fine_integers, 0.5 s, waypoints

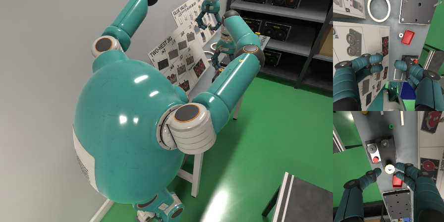R 526 88 998, -1 1 -100, -24 97 1, 31, tips 0 -25 145, 12 23 146, -12 24 147. L 587 263 1111, -2 0 -100, 37 -93 0, 22, tips 0 20 129, 12 -19 130, -12 -19 130. Base. Camera -222 -502 1619, 40 59 -70, 80 -60 -4
52621,8828,99806,3780,-31128,-154,3091,0,-2464,14534,1152,2314,14615,-1152,2359,14668,58721,26336,111076,-30839,-5952,245,2191,0,2032,12920,1152,-1869,13026,-1151,-1870,13026,0,0,0

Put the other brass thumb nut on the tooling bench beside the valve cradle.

52355,8920,99740,-12875,-28503,-176,3121,0,-2393,14535,1151,2273,14610,-1152,2387,14664,58724,26318,111077,-30838,-5949,248,2239,0,2002,12904,1152,-1827,13022,-1151,-1827,13022,-12,-4,1
